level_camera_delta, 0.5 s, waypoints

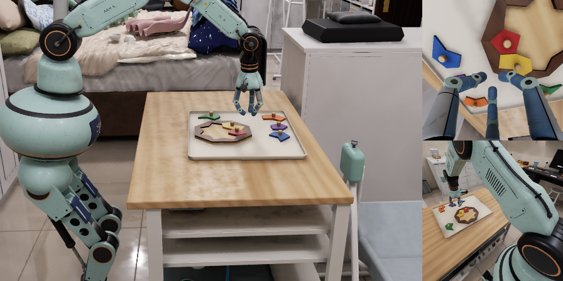R 140 580 1667, 3 100 4, -69 -1 73, 25, tips 0 -21 146, 18 10 147, -18 10 146. Base. Camera 661, 0 39 92, 100 -1 0

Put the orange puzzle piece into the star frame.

R557500567506569495501t500500500i500500500m500500500 B500500500
